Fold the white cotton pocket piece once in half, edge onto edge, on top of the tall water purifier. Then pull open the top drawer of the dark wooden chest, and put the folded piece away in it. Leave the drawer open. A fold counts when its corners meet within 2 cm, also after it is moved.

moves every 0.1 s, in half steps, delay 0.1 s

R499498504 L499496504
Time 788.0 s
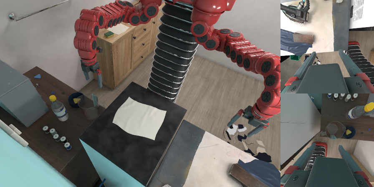C550 R446658396500600500415500553080e457592445 L623659335500600500415500553080e627596384

R499494504 L499492504
R499482504e501482496 L499480504e498480494
R501464504e501464496 L501464502e497464497
R501446504e501450496 L501446502e498448494
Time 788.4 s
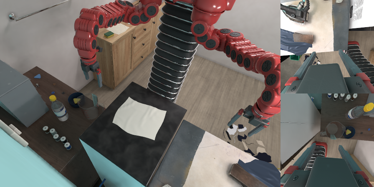C550 R446658397500600500415500553080e457591445 L623658335500600500415500553080e627595384

R499436504e501442496 L501436504e497444497
R499442504e499446496 L499440504e497448497
R499446503e501448496 L499444503e497448497
R501454502e501454496 L499452503e497454497
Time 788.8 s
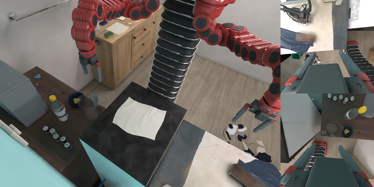C550 R446648397500600500415500553080e457582445 L623648335500600500415500553080e628586384

R501458502e501458496 L499456503e497456497
R501454504e499456496 L499454503e497456497
R499452504e499452498 L499450503e497450497
R499456504e499452498 L499454504e497450499
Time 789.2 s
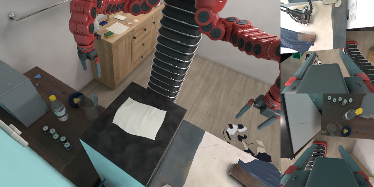C550 R446639396500600500415500553080e457575445 L623640335500600500415500553080e627579384

R499470504e501464496 L499470504
R499486504
hold
hold
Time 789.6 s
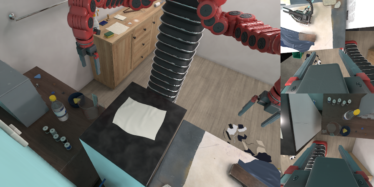C550 R446635397500600500415500553080e457568445 L623635335500600500415500553080e627572384

hold
hold
L477494501500500500495
L448494497498498501487
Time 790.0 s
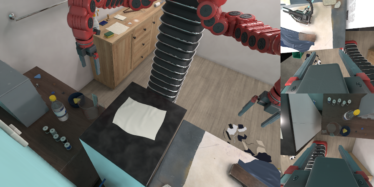C550 R446635396500600500415500553080e457568445 L623635335500600500415500553080e627572384

L412494490
L387494484498496501485
L373492482498496501500
L368492484498494501492
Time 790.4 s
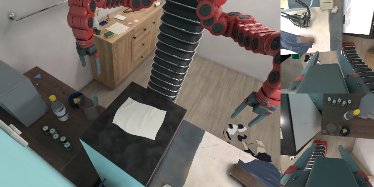C550 R446635397500600500415500553080e457568445 L608635332500600500414500552058e620572381

L368492484496494501500
L368492486496494501491e404500471
L369492487e402500474
L368494490499496503491
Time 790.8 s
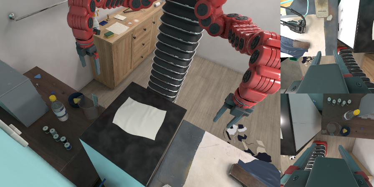C550 R446635396500600500415500553080e457568445 L588634329500600498413500549041e605571377

L368494496498496501500
L367494501496494501494e399488490
L368492509e399492496
L368494515497494503500e400494498
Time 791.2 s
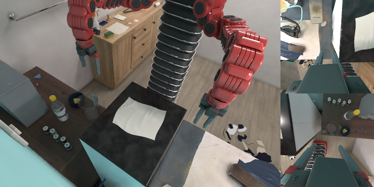C550 R446635396500600500415500553080e457568445 L565633327499600498411500547026e588569373

L370494521496494501500e400502504
L371496529496494501500e397510508
L373496537496496501500
L375496542496496501500
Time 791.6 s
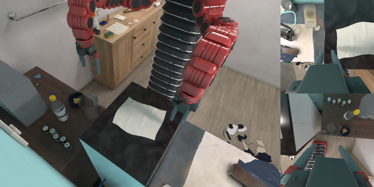C550 R446635397500600500415500553080e457569445 L540633330498600495410501543026e571570373

L377496548496496501500
L379496554497494503500e406492528
L383496559e408506529
L384498563499494503500e408504533
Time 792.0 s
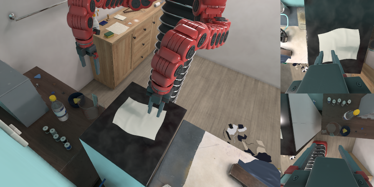C550 R446635397500600500415500553080e457568445 L518633337498600494409500541026e555569377

L384500563498494501500e403494539
L385498560496494501500e400490542
L404498552e414496538
L426498542e428496531
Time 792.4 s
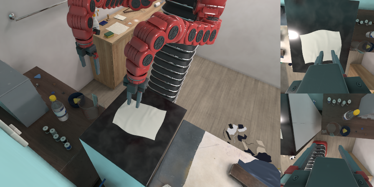C550 R446635397500600500415500553080e457568445 L497633347497600492407500537026e539569383

L457498527498498501500
hold
hold
hold
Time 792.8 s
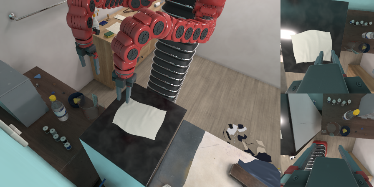C550 R446635397500600500415500553080e457568445 L489633351497600492407501536026e530569387

hold
L503498501
hold
hold
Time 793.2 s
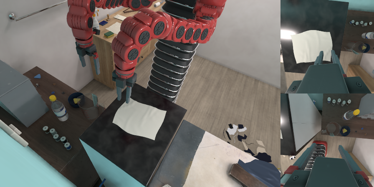C550 R446635397500600500415500553080e457568445 L489633351497600492407500536026e530569387

L499516504498500501500
L497536505496502501500
L494554508497502503500
L494558508497502503500
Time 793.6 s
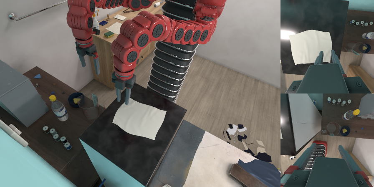C550 R446635397500600500415500553080e457568445 L488637351497599490407501537026e530571388

L494558508497502503500
L494556508496502501500
L497544505
L499534504
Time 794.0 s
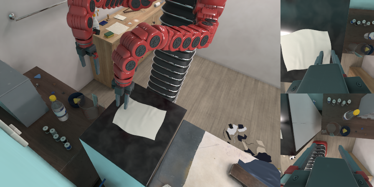C550 R446635397500600500415500553080e457568445 L487646352496599489407500538026e531579388

L503526501499500503500
L503522503499500503493
L505514503
L507506502500500500486
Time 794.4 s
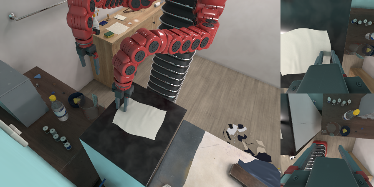C550 R446635397500600500415500553080e457568445 L486652352495599488408500538026e531583389

L508504499
L508504499500500500494
L510504499
L510504499
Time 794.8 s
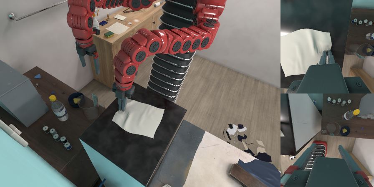C550 R446635397500600500415500553080e457568445 L487652352495599488408500538005e532583389

L512504498
L512504498
hold
hold
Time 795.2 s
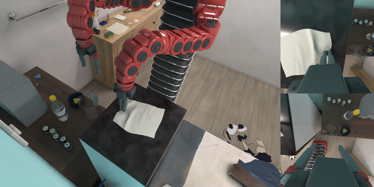C550 R446635397500600500415500553080e457568445 L488652351495599487408500538005e533584388

hold
L513482500506498513500e530506483
Re498502494 L522460497513494527500e571500472
Re499502496 L533442491517492538495e603494461
L539434489517494543500e613500460
